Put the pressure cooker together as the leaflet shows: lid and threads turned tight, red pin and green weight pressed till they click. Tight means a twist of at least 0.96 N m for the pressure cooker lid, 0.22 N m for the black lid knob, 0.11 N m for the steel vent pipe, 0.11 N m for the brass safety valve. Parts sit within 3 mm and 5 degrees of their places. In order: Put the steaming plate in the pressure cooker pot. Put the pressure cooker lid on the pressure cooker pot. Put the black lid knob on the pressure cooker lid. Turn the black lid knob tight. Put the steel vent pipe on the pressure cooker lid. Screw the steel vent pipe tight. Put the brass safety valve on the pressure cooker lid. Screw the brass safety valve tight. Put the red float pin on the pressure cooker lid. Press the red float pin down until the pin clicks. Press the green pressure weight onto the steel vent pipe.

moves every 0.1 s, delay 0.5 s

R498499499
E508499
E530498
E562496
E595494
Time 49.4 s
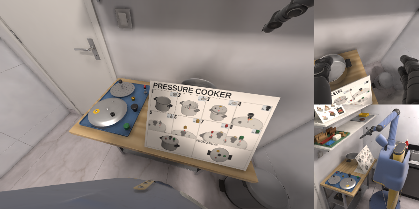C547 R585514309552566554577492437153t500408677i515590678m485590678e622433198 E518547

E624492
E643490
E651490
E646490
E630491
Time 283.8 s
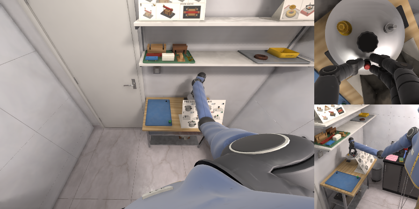C545 R608697469505600497579494439010t500484676i515515677m485517678e584654349 E474544

Rt500505498i500499499m500496499
Rt500506497i500500498m500495498
Rt500506498
hold
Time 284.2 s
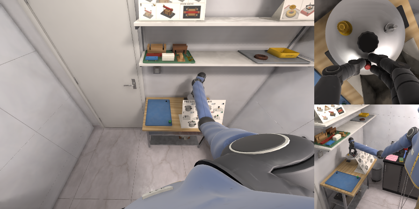C545 R608697469505600497579494439006t500487677i515510678m485519678e584654349 E474544

Rt500504499
R500497498
hold
hold
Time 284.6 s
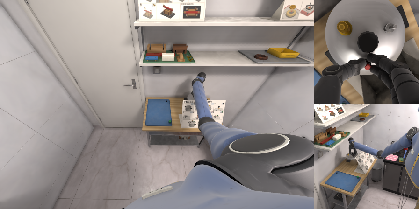C545 R608697469505600497579494439003t500488676i515508677m485518678e584654349 E474544

Rt500505498i500499501m500495499
R500498498i500499500
R500499498m500494498
R500501498t500506498i500498500
R500502498i500499500m500494498
R499503499t500507497i500498499m500493498
R499504499t500508497i500498499m500492498
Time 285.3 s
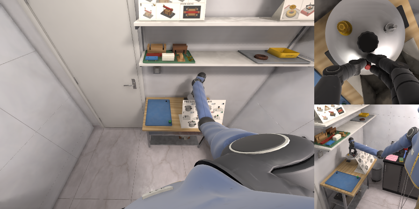C545 R608697469505600497579494439002t500488677i515508677m485518678e584654348 E474544

R500504498t500508496i500497498m500491497
R500504498t500509497i500497499m500490497
R500505498
Rt500508497
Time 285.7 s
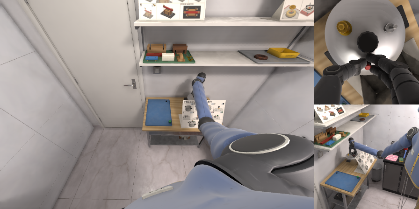C545 R608698470505600497579494439000t500489676i515506677m485518678e583654349 E474544

hold
hold
R500501498t500504499i500499500m500495499
R500499499t500500501i500501500m500499500
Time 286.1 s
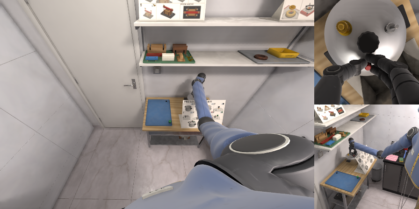C545 R608699470505600497579494439000t500490676i515505675m485518678e583654349 E474544

R500499499t500498500i500502500m500501500
Rt500497500i500503500m500503500
Rt500496499i500504500m500504500
R499498498500500500500t500491500i500510501m500506500
Rt500490500i500510501m500506499
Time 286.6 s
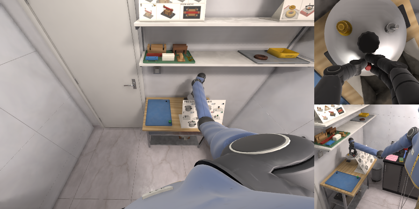C545 R608698470505600497579494439000t500490676i515505676m485519678e583653350 E474544

Rt500493501i500509502m500502500
R500495498t500498500m500498500
R500484498i500503501m500495500
R498473498m500494500
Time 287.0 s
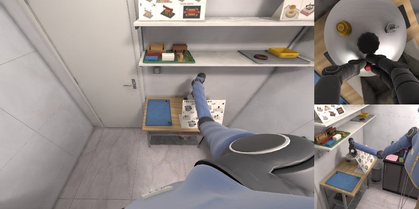C545 R608699470505600497579494439009t500485676i515509676m485523678e583654349 E474544

R490471497501497500500m500496500
R482478496502492500500t500495500i500506500m500503500
R480488496503484500500t500492500i500509500m500507500
R480497495504477499500
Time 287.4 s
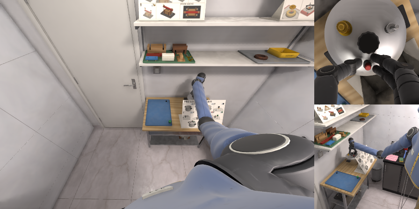C545 R608696470505600496579494439020t500479676i515518678m485524678e584653349 E474544

R475503494506471499500
R468505494507468498500
R463507493506466497500
R462507493506466496500
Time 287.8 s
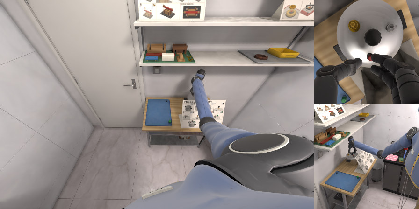C545 R602688469506600500586495449025t500475676i515523678m485523678e584655347 E474544

R463507493506467495500
R463506493505467495500
R463507493504466494500
R464506493504467494500
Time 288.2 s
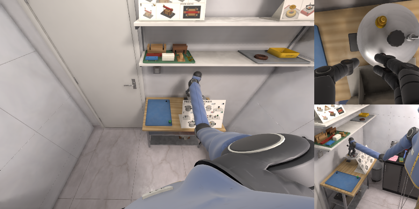C545 R590690467506599511600495492034t500471676i515527678m485527678e575665339 E474544

R464507493503467493500
R467506493502469493500
R480502495501480496500
hold
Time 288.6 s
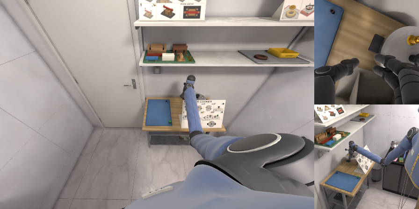C545 R575694465505598521591487540034t500471676i515528678m485527678e565673331 E474544

hold
R500499499
hold
hold
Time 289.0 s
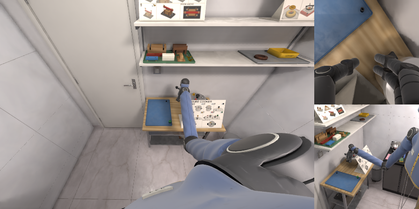C545 R562696463504597526566478572034t500471676i515527678m485527678e557677325 E474544

R488501495501486497500
R477505491501473493500
R472507487500467491500
R475506486499467491500
R476509482498466492500
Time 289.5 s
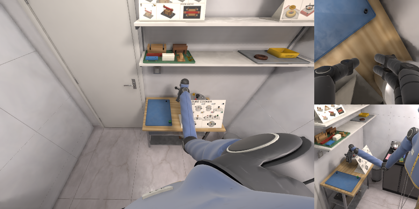C545 R562697463503597526565479573034t500471676i515528678m485527678e556677325 E474544

R477511479497466493500
R477512475496467493500
R479512472496467492500
R484513468495467493500
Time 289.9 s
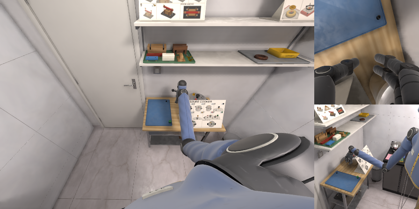C545 R553699460502596527532474591034t500471676i515528678m485527678e551680320 E474544

R487514465494467494500
R489514465493467494500
R490513466493467494500e474503488
R491513466493467495500e472501489
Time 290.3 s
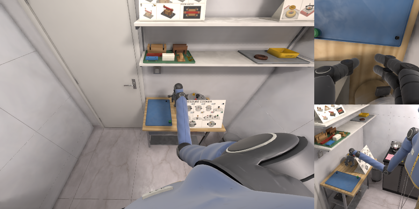C545 R544704451501597523482477596034t500471676i515528678m485527678e544684313 E474544

R491513466492467496500e474501489
R492512467492468496500e477500490
R493512470493470497500e478499492
R494510475493475498500e482498494
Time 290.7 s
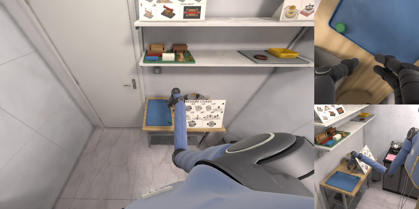C545 R539710437500599516437487577034t500471676i515528678m485527678e534687305 E474544

R495507480494481499500
R497503488497489499500
hold
R500499498499500500500
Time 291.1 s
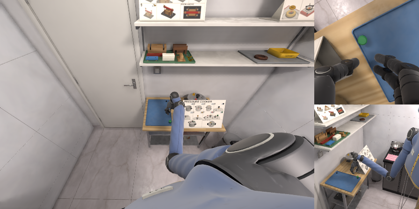C545 R535716423500600507408497539034t500471676i515528678m485527678e523687299 E474544

R500498499
hold
R499500499
R500509498
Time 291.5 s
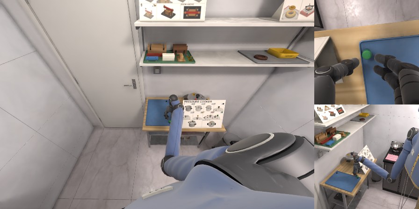C545 R534719416501600501401500516034t500471676i515528678m485527678e520687297 E474544

R501518497
R501522497
R500521498
R499517499
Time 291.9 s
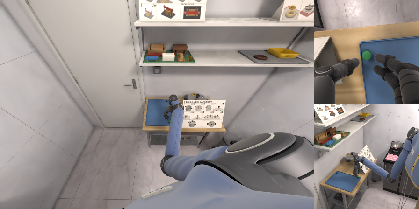C545 R534719416500600500401500517034t500471676i515528678m485527678e519687297 E474544

R500512499
R499505499
hold
R499498499
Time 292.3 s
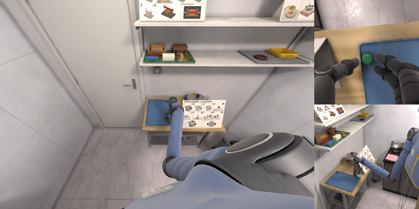C545 R534727416500600500401501517034t500471676i515528678m485527678e524689295 E474544

hold
hold
hold
R500498499
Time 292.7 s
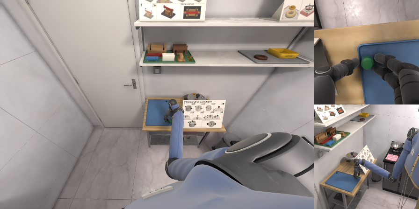C545 R534732416500600500401500517034t500471676i515528678m485527678e526689294 E474544

hold
hold
R500499499
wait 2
Rt500507500i500492500m500492500
Rt500501500i500499500m500498500
Rt500508498i500494498m500493498
Rt500504500i500495500m500495500
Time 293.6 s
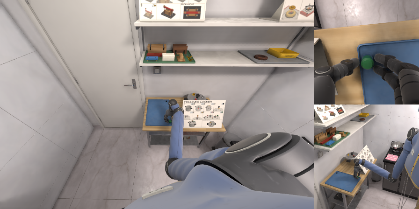C545 R534732416500600500401500517034t500471676i515528678m485527678e526689294 E474544

Rt500503501i500496501
Rt500499501i500501501m500501501
Rt500507497i500496498m500496498
Rt500516493i500489495m500490495
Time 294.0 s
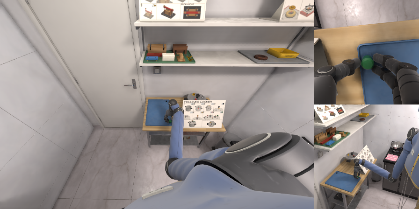C545 R534732416500600500401500517026t500475676i515524678m485523678e526689294 E474544

Rt500519491i500486494m500486494
Rt500518493
Rt500518493i500485495m500486495
hold
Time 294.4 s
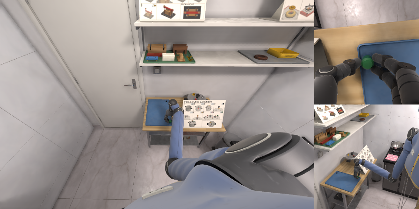C545 R534732416500600500401500517022t500477676i515522678m485521678e526689294 E474544

hold
R499489499
R499478499
R498467502
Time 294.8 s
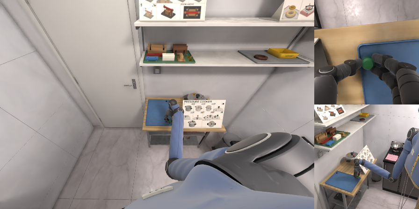C545 R534732416500600500401500517019t500479675i515521677m485519677e526689294 E474544

R498462507500501500500
R495465517502505500500
R492471526505510500500
R490474534507514500500
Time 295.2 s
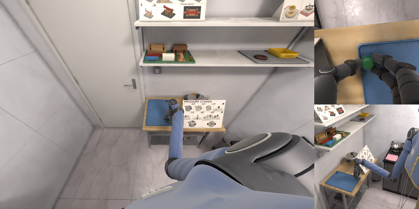C545 R534728416500600500401500517019t500479675i515521677m485519677e524689294 E474544

R490473539507515501500
R490472543507514501500
R492471544507513502500
R501471543506513502500
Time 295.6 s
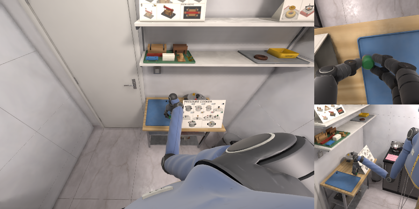C545 R532715423500600504403499524019t500480675i515521677m485519677e522686302 E474544

R510472540506514503500
R521477532506515503500
R529482525506516503500
R533487516506517504500
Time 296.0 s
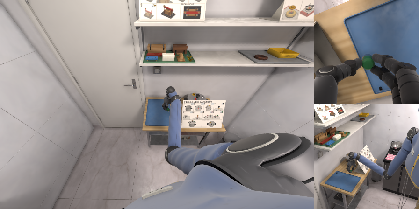C545 R528704441501599513410495543019t500480675i515521677m485519677e528682314 E474544

R533490511505517504500
R540491509503516504500
R546492509502515504500
R551492509501515503500
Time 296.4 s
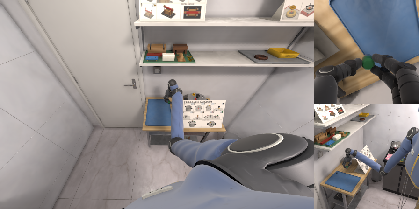C545 R536696456501598519422489561019t500480675i515521677m485519677e536677325 E474544

R553491509500515503500
R552491510499515503500
R551491509498514503500
R551491509497514502500
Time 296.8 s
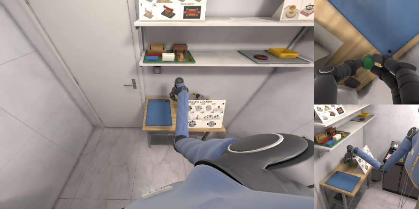C545 R552693461500597523439481577019t500480675i515521677m485519677e542676328 E474544

R552490510497515502500
R551491510496515502500
R552491509495515502500
R551490509495515502500
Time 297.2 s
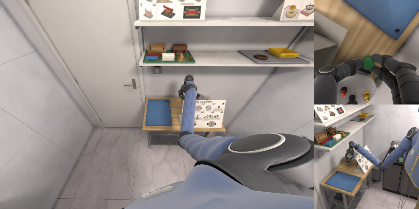C545 R574690466500598521458480589019t500480675i515521677m485519677e550672334 E474544

R552490510495515502500i500484494
R549490510495514501500
R547491508494514501500
R541492507495512500500
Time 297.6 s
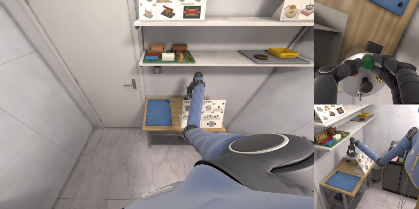C545 R596688470500599515479485597019t500480675i515521677m485519677e562664343 E474544

R535493506496510500500
R526494504497508500500
R519494502498506500500
R510495500499503499500
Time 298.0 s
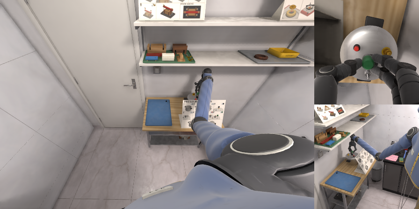C545 R617685475500600506500494600019t500480675i515521677m485519677e576652352 E474544

hold
hold
hold
R499498499
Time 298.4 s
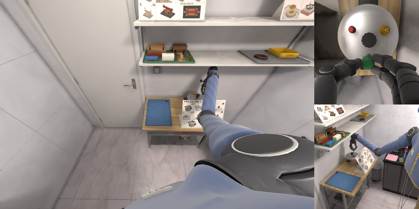C545 R629683477499600500513500599019t500480675i515521677m485519677e584644358 E474544

hold
R499502500
R499505501
R499506500
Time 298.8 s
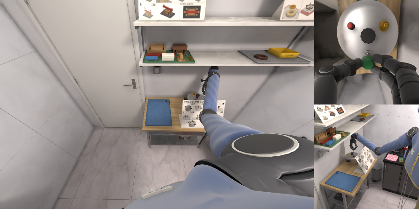C545 R630683477500600500514500599019t500480675i515521677m485519677e585643358 E474544

R499505499
hold
hold
hold
hold
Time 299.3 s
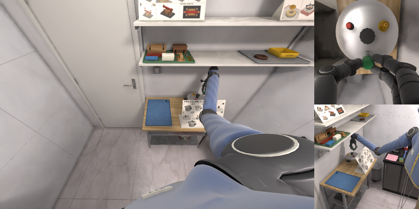C545 R630685478500600500514500599019t500480675i515521677m485519677e585643358 E474544

hold
R499497498
hold
hold
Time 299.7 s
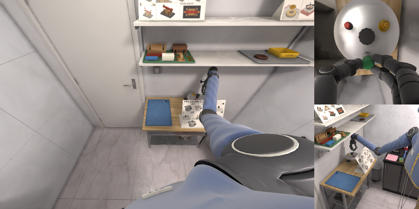C545 R630687478500600500514500599019t500480675i515521677m485519677e585643358 E474544

hold
R499499498
R499501498
R499503498
R500503498
R500503499
R500503499
R499503499
R499503498
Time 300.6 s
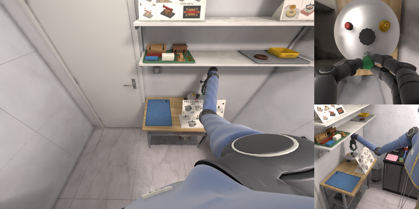C545 R630688478500600500514500599019t500480675i515521677m485519677e585644357 E474544

R499503498
R499504499
R499502499
hold
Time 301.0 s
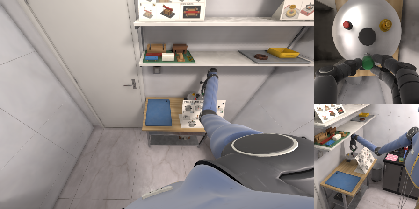C545 R630690478500600500514500599018t500479675i515521677m485519677e585644357 E474544

hold
R499499499
R499500499
R499502498
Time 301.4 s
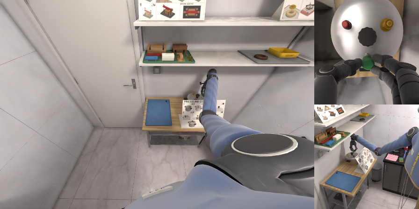C545 R630692478500600500514500599018t500479675i515521677m485519677e585644357 E474544

R499504499
R499506499
R499508499
R499509499
R499509499
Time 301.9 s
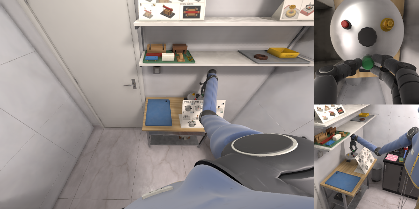C545 R630693478501600500514500599018t500479675i515521677m485519677e585645357 E474544

Ri500486496
hold
hold
R499503499t500509497i500493498m500493498
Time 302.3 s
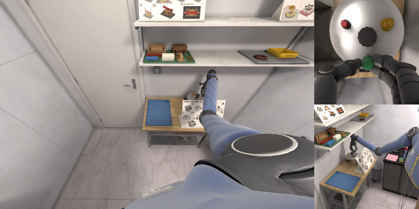C545 R631694479501600500514500599018t500479675i515520677m485519676e586644358 E474544

R499499499t500501500i500499500m500500501
R499498498t500499500i500501500m500502500
Rt500498500i500503500m500503500
hold
hold
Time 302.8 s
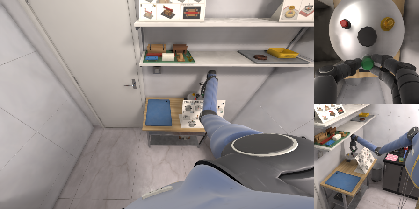C544 R631693479501600500514500599018t500479675i515520677m485518676e586644358 E474544

Rm500501500
hold
R499491499
R499480499
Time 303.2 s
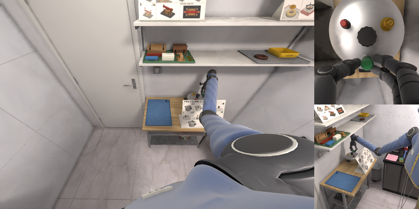C545 R630694478500600500514500599024t500475676i515523677m485521677e585645356 E474544

R505472496501500502500
R515472492501500504500i500501500m500501500
R528479488502499507500t500498501i500502501m500503501
R539488484503499510500
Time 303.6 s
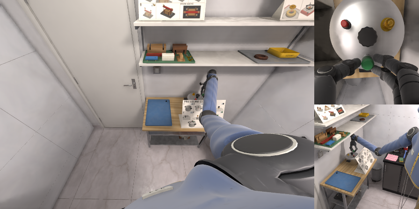C545 R630693478500600500514500599025t500475676i515523677m485522677e585645357 E474544

R544495482504500511500t500490501i500510501m500511501
R546495481504500511500t500484500i500516500m500516500
R544494482504500510500m500514500
R540495483504500509500t500491500i500509500m500509500
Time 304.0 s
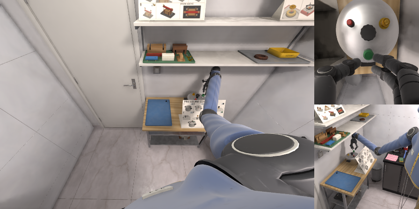C545 R637682476495600502513499599026t500475676i515524677m485523677e587642358 E474544

R534496485503500508500
R529495487502500507500
R519496491501500504500
R508497495501500501500
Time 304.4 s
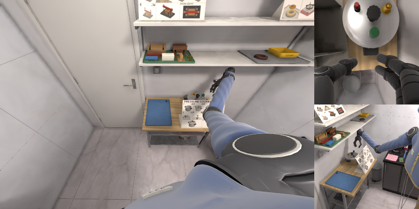C545 R655681469478597508514495599053t500461676i515537678m485537678e593637360 E474544

hold
hold
hold
R500498498
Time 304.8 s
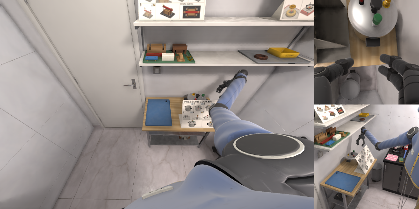C545 R667680465468594511514493599060t500458677i515540678m485540678e600631361 E474544

hold
hold
hold
hold
